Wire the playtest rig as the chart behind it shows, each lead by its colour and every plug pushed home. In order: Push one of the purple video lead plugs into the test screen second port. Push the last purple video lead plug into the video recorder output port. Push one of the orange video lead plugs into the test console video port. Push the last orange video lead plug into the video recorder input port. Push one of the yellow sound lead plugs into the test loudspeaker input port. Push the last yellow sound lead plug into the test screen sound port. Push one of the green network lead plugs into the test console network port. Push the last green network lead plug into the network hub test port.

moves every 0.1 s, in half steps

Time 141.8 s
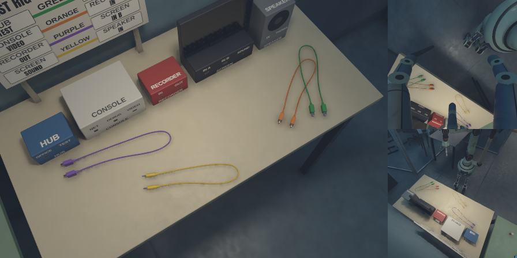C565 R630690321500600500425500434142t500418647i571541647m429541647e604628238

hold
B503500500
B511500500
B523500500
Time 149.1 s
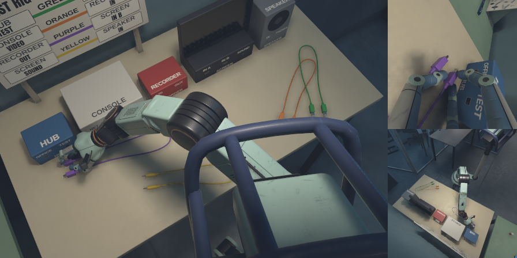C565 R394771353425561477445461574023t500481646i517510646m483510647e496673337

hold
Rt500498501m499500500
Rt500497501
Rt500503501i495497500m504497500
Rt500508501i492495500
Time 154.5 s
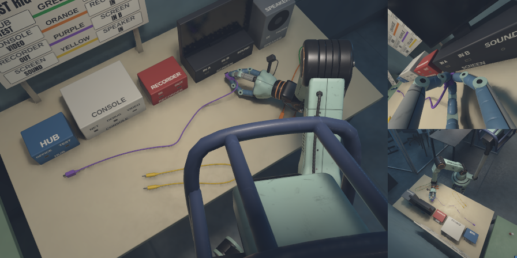C565 R526763426416522549536591520007t500488646i508505645m488507646e566667369

R510518544504504505500t499512494
R498514531504500500500t499510495i499499499m509489493
R494506516t499509495m508490494
R496502506502500499500t499508496i500499500m507491495
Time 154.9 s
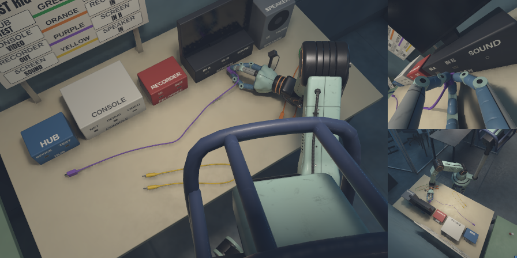C565 R527766433416519550534591522008t500488646i508505645m488507646e567673373

Rt499509496m508490494
R498500501t499510495
hold
hold
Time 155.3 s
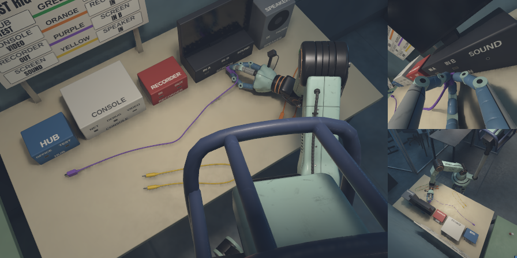C565 R527766434416519551534591523008t500488646i509505646m488507646e566673373

R497500503504504498500
R493500505507506495500
R492498506505504496500
R492498508504502498500
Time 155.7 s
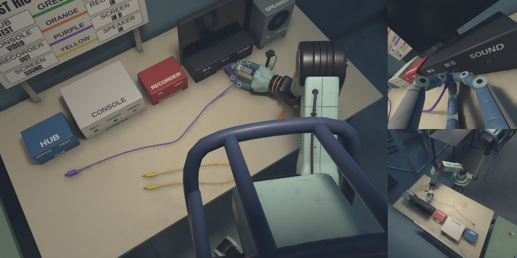C565 R526765435418519554537590525008t500488646i509505646m488507646e565672373

R495498509502502499500
R494500507
R494500507
R497502508
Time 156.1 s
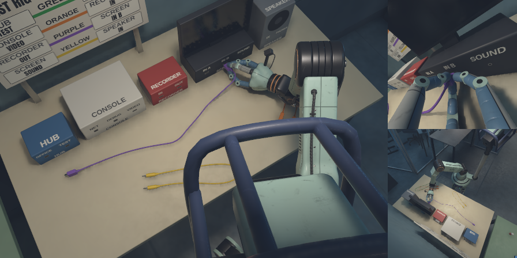C565 R525765436418519554537589525008t500488646i509505646m488507646e564672373

R496504511
R494504511t499510495i497498498m510489493
R495504509t499511494i489494493m513489492
Rt499510495
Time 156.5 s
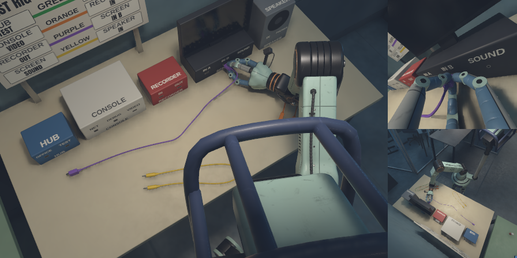C565 R524766438418519554537589525005t500490645i507503644m489507645e564673373

Rt499509496i493497496m510490494
Rt499509496i494497496m511489493
hold
R497500499
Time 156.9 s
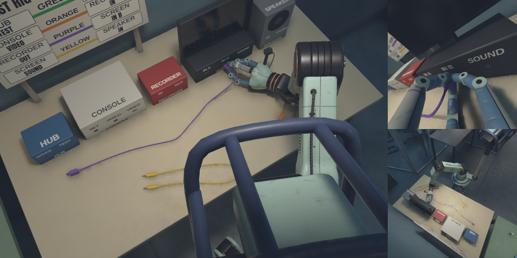C565 R525766438418519554537589525005t500489646i506504644m488507646e564673373

R498500496t499510495i496497497
R500502496t499510494
R502500495t499507497i501500500m508491495
R502498495503506497500t499507497
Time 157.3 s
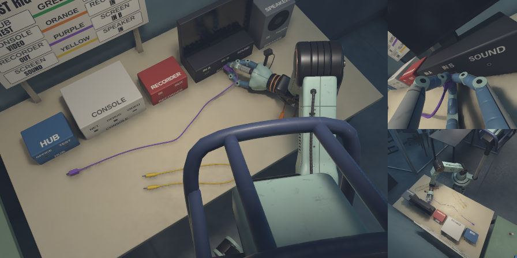C565 R525766437419519555538589525006t500488646i507504644m488508646e564673373

R501496497503512492500t499508496m509490494
R498496496505512491500t499508496i499499500
R500498496505512491500
R502498495505514491500
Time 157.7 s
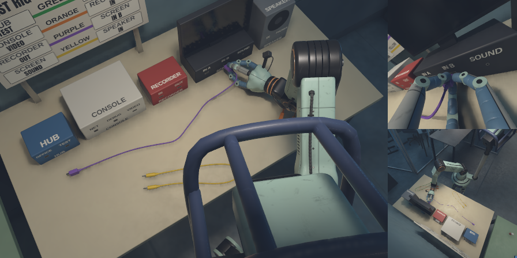C565 R525765436426522563546586524007t500488646i507504645m488508646e561670371

R502498495503512492500
R501498497502508495500
hold
hold
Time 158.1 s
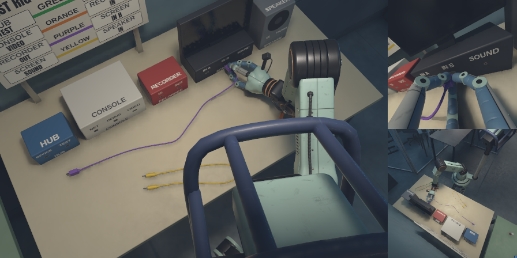C565 R525765436430523567550584523007t500488646i507504645m488508646e559667370

R501502502500502500500
R502502504499504503500
R501502502498502505500
R499500503
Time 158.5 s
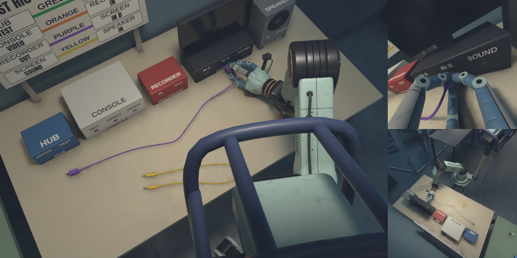C565 R526765436430523568548585521007t500488646i507504645m488508646e559668370

R498500505
R494498507500502500500
R494500507
R495502509
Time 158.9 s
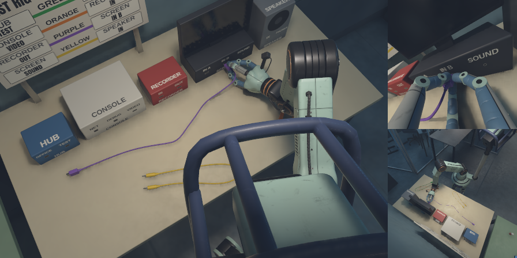C565 R525765437431522568548585521006t500488646i507504645m488508646e559668370

R495504509t499509496i499498499m511490493
R493506509t499509495i498498498m511490492
Rt499510495i496497498m512489492
Rt499510495i496497498m512489492
